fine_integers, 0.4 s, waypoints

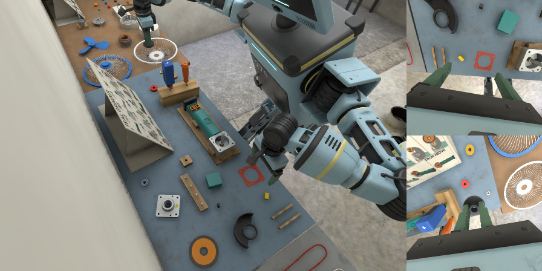R 494 -398 246, 0 0 -100, 0 -100 0, 21. L 313 319 166, 0 0 -100, 0 -100 0, 100. Base. Camera 660 586 861, -25 -54 -81, -92 39 3
49400,-39848,24568,-31389,-17,-24,2115,31330,31931,16596,31390,78,-43,9990,0,0,0

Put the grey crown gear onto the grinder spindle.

44498,-24745,27390,-31406,-133,-12,0,31325,31930,16597,31386,77,-38,9990,1,-4,0
